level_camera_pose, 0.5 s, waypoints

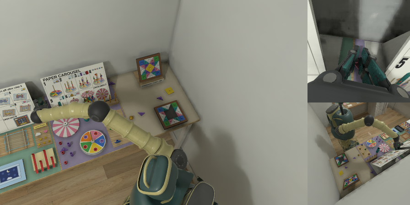R -618 1592 899, -16 64 75, 98 0 21, 10. Base. Camera 2452, 8 85 51, 100 -10 0
R346898475484564575598500521010 B500500500

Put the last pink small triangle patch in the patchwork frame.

R358881447481564574597500525000
